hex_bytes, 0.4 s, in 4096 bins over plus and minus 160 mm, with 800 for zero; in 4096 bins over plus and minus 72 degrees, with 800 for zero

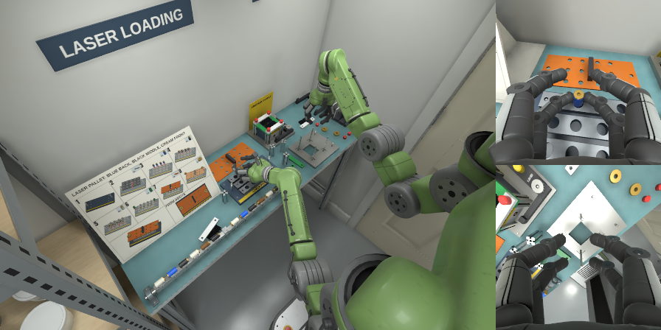R 282 709 814, 0 100 5, 100 0 -3, 30, tips 19 -23 146, 18 23 146, -18 23 146, -18 -23 146. L -26 815 648, -65 46 60, 67 -3 74, 30, tips 18 23 147, 18 -22 146, -18 -13 147, -18 15 148. Base. Camera 874, 0 78 62, 100 0 0

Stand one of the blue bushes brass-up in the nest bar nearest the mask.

800800800800800800C398008008008008008008008008008008008007727FA84E800800800C3E800800800800800800800800800800800800800800800
